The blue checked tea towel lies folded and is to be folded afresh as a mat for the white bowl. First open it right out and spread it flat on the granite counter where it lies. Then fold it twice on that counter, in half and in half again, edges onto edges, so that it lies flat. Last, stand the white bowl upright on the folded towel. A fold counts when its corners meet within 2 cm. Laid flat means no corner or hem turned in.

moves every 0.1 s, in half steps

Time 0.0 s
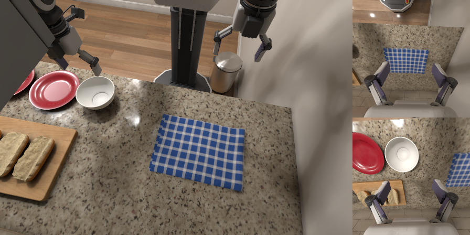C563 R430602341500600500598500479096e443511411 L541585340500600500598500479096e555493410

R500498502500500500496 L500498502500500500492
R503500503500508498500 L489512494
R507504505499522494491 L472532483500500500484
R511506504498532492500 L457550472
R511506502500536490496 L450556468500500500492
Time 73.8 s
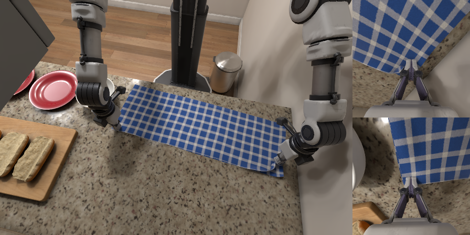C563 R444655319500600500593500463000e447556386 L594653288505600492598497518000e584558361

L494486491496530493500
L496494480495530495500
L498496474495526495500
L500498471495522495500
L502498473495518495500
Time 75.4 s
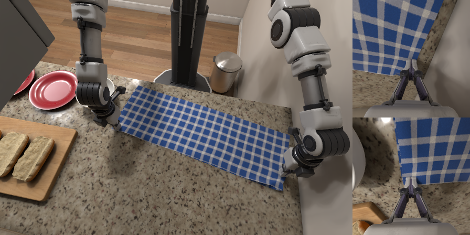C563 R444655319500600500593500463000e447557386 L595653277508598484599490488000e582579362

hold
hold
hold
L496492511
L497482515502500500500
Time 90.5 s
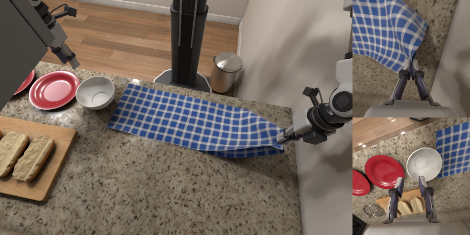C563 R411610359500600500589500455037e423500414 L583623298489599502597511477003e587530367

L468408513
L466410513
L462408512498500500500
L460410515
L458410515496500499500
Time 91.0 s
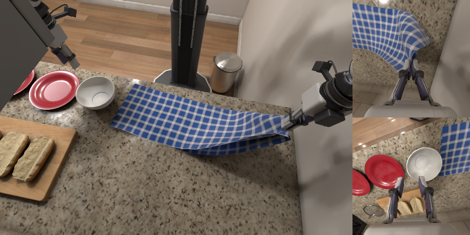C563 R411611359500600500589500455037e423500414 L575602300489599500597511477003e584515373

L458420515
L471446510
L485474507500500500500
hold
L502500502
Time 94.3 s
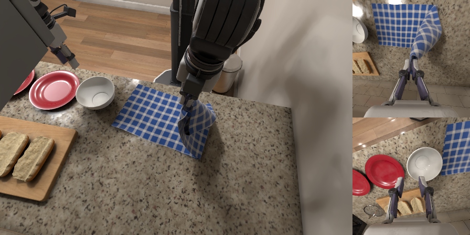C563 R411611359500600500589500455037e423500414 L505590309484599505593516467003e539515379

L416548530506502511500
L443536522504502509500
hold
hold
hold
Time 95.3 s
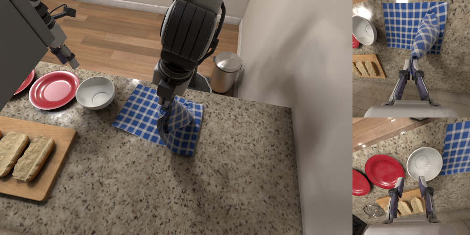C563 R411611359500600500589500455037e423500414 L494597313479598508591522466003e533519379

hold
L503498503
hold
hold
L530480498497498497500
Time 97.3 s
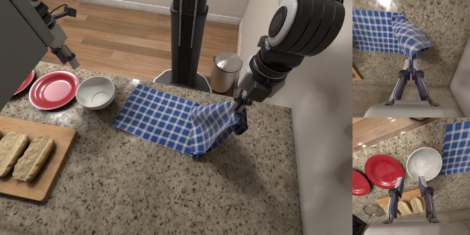C563 R411611358500600500589500455037e423500414 L540595308492600502595508469003e559507379

hold
hold
hold
hold
hold
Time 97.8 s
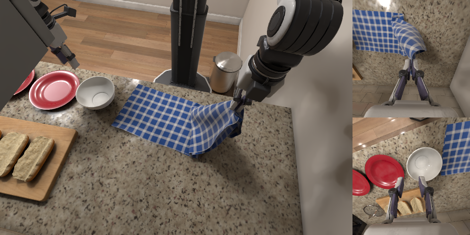C563 R411611359500600500589500455037e423500414 L540595308492600502595508469003e558507379

hold
hold
hold
hold
hold
hold
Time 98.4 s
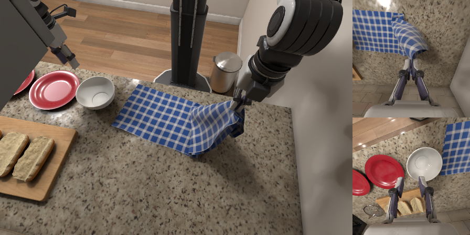C563 R411611359500600500589500455037e423500414 L540595308492600502595508469003e558507379

hold
hold
hold
hold
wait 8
L470488515
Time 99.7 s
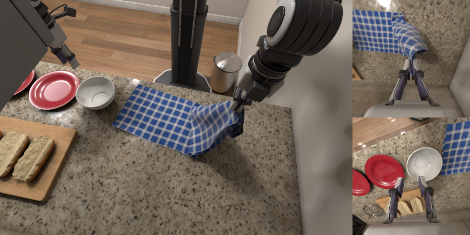C563 R411611359500600500589500455037e423500414 L540595308492600502595508469003e558507379

L438478526500502502500
L413476535
L409484536501502504500
L411496533501502506500
L416508530502504508500
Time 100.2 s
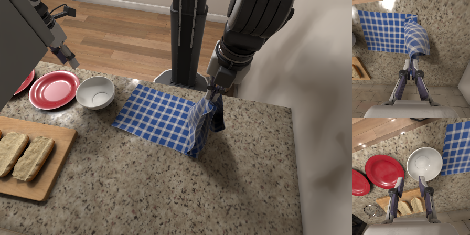C563 R411611359500600500589500455037e423500414 L522591315491600502594510468003e546504384

L418522528504504509500
L418534526504504511500
L420542525505502513500
L421544523505502513500
L425548520505500513500
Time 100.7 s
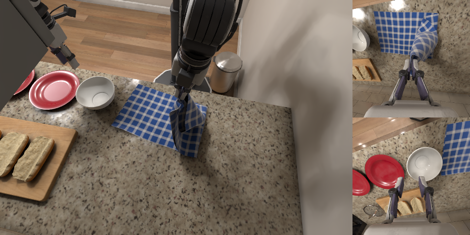C563 R411611358500600500589500455037e423500414 L503599320483598506592517466003e534510385

L426550518505500513500
L432556517505500513500
L433560514505500513500
L435568514507500513500
L441566511506500511500
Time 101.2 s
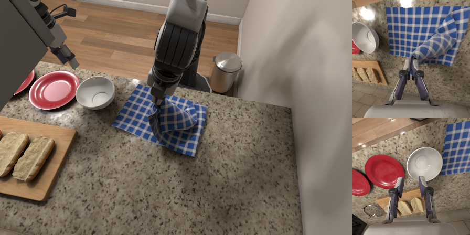C563 R411611359500600500589500455037e423500414 L486613323475596510590527467003e526521382

L463544508504500509500
L485520505
hold
hold
hold
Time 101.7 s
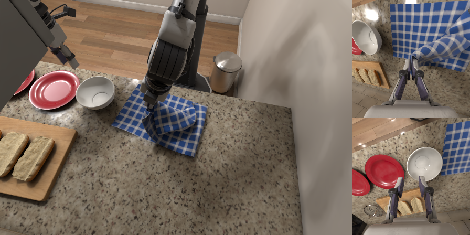C563 R411611359500600500589500455037e423500414 L481619324471595512589531467003e524527381

L502498502
hold
L506500499
hold
L506498501
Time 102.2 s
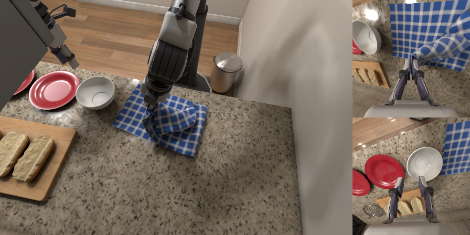C563 R411611359500600500589500455037e423500414 L481619324471595512589531467003e524527380

hold
hold
hold
L477528505500500502500
L453556508503500505500
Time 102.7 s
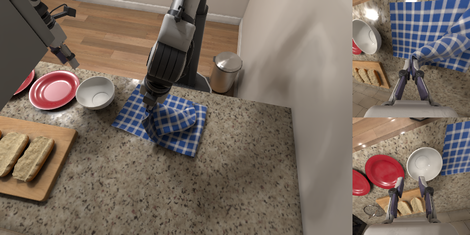C563 R411611359500600500589500455037e423500414 L478622324471595512589532467003e524528380

L437576511504500507500
L437572509504500507500
L441568511502500508500
L445562512502500508500
L449558511500500508500
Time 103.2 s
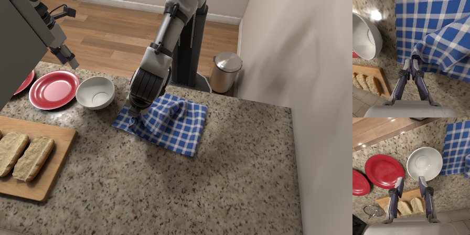C563 R411611359500600500589500455037e423500414 L464639326466593515587537468003e519548377

L453554508
L457550507499498506500
L460544506499498506500
L475528507
L491512506499500504500
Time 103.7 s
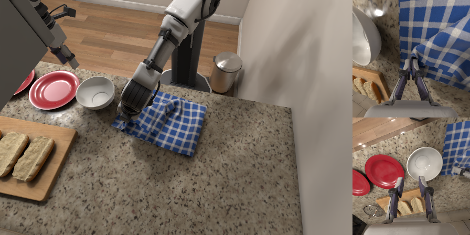C563 R411611358500600500589500455037e423500414 L454649326463592515586540469003e517567378

L501498504
hold
hold
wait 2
L504498507500500500519
hold
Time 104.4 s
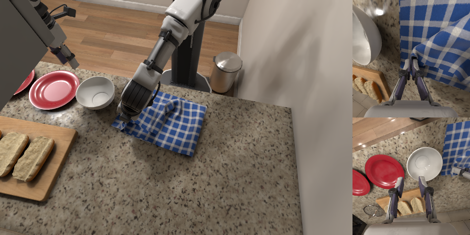C563 R411611359500600500589500455037e423500414 L454649326462591515586541469005e517568378

hold
L505496505
L505494505500500500504
L505482503
L503468503
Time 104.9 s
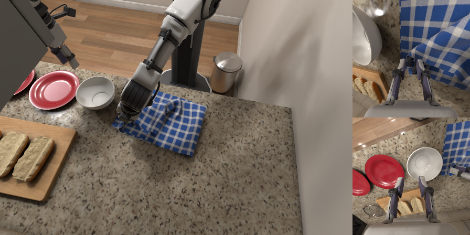C563 R411611359500600500589500455037e423500414 L454648326462591515586541469026e517568378

L507450503
L515438501
L524430499500500498500
L534428497499500494503
L550428495496500493500
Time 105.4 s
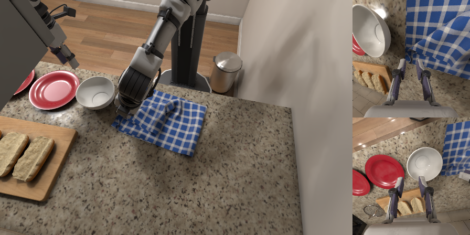C563 R411611359500600500589500455037e423500414 L457635325463592514586539469026e517553378

L568428494494500491500
L587432494494498489500
L599434493493496485500
L607440492490496484500
L610448491492496483500
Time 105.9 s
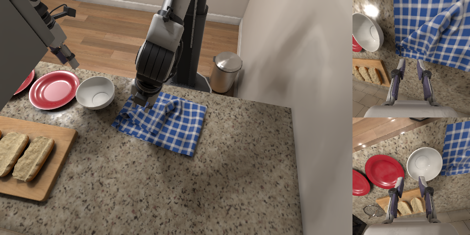C563 R411611359500600500589500455037e423500414 L476620323472596508590529469029e522529381

L611460493495496485500
L611470493497496484503
L611478493497498484500
L609482495499498486500
L610482497499496486500
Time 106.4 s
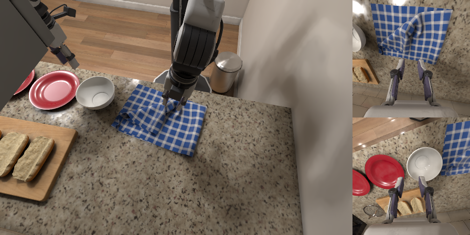C563 R411611359500600500589500455037e423500414 L501613321482598504594518470032e532515382

L612484499499496486500
L613486500497496486500
L613488502497496486500
L613488502497494488503
L615490504499494488500
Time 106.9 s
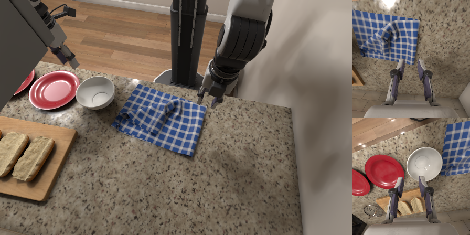C563 R411611359500600500589500455037e423500414 L527609320491600502596509474032e547507381

L618492506499494488500
L620494505497494486500
L622494507497494488500
L614496508497496488500
L579498508
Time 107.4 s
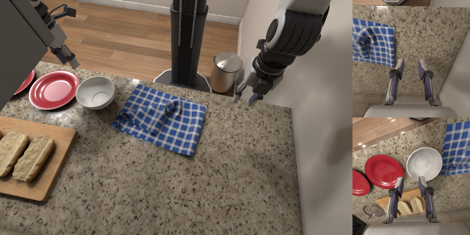C563 R411611359500600500589500455037e423500414 L554608322498600500598502478035e567502381

L538500504499498494500
hold
L498498500
hold
hold
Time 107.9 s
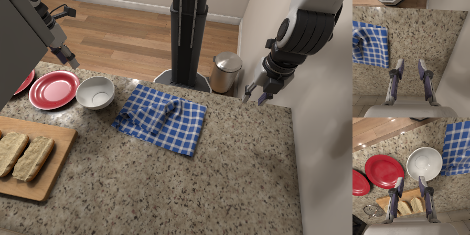C563 R411611358500600500589500455037e423500414 L559608322500600500598500479035e570502381

R536508478499500496503
R570518454498498492507
R595528437498498490500
R596530434496498491503
R597532436496498491500 L502500502
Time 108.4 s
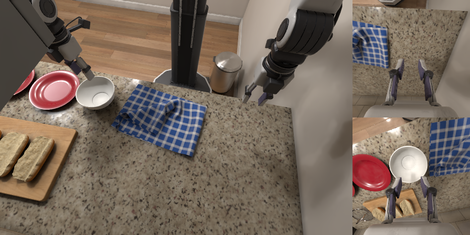C563 R426615348504600499589496455047e435506405 L559608322500600500598499479035e570502381

R596534441496498493500
R596534443
R598536442497500497503
R600536442
R602536441
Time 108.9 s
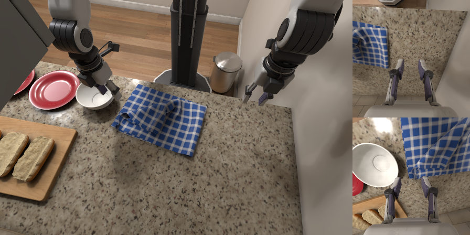C563 R448624334507600499590493456050e452519396 L559608322500600500598500479035e570502381

R602536441
R599538446 L498498502
R596544451498500500500
R589552456498500500503
R580566464499500504503
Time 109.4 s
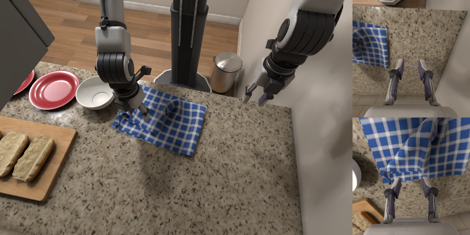C563 R471634321506600499590494456053e464539390 L559608322500600500598500479035e570502381

R568574473500500508500
R542556485
R518526496
hold
hold
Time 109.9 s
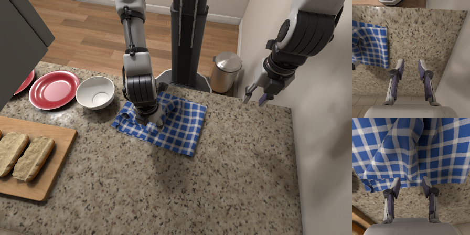C563 R481644316502600500590498456053e468555388 L559608322500600500598500479035e570501381

hold
hold
R498520502500500502500
R499538504
R497546505500500502500
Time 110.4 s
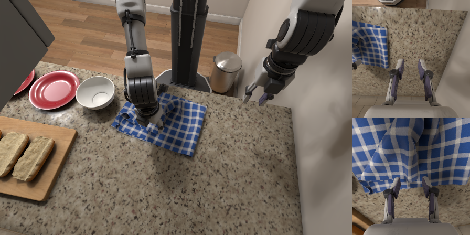C563 R481648316501600500590499456053e468560388 L559608322500600500598500479035e570502381

R497536505
R497528505
R499520506
R499510506
hold
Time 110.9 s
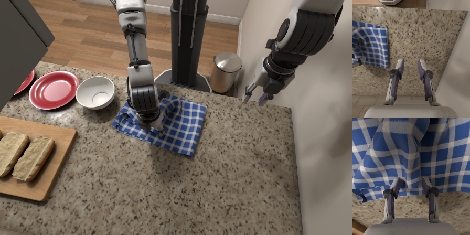C563 R481654316501600500590499456053e467567388 L559608322500600500598500479035e570502381

hold
R497500507500500500460
R497500507500500500460
R497500507500500500460
R499500506500500500490
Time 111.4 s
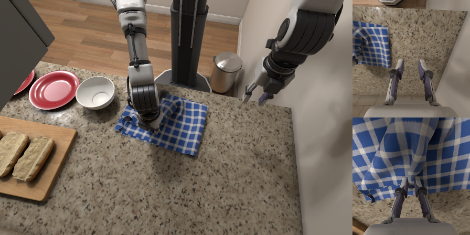C563 R480654316500600500590500456014e467567388 L559608322500600500598500479035e570502381

R499502504500500500493
R499502504500500498492
R497502507500500498490
R498502509500500498494
R498502509500500500492
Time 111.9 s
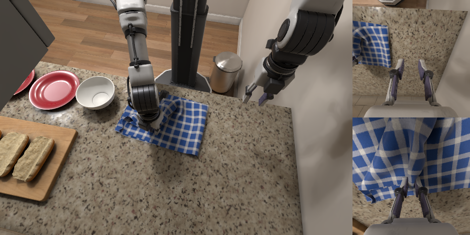C563 R481654316500600500590499456012e467567388 L559608322500600500598500479035e570502381

R497502507500500500492
R499502506500500500495
R499502506500500498495
hold
hold
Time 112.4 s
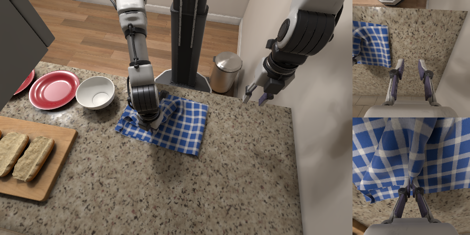C563 R481654316501600500590499456003e467568388 L559608322500600500598500479035e570502381

hold
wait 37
R496486511499500496500
R495470513498502492500
R492456518498508490500
R489448525497514488500
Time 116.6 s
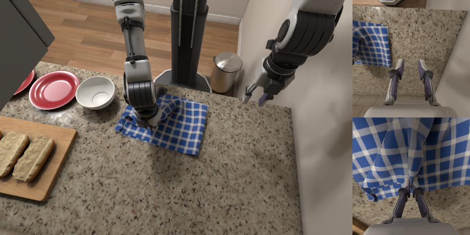C563 R480650317504600499589496454003e467558388 L559608322500600500598500479035e570502381

R485442534499522486500
R483442536501526484500
R487458527501520487500
hold
hold
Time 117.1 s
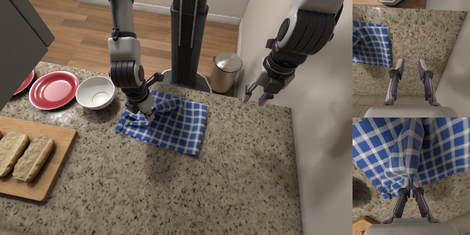C563 R477640323513599496580487442003e466540390 L559608322500600500598500479035e570502381

hold
hold
hold
R491490516501514496500
R485484526503528493500
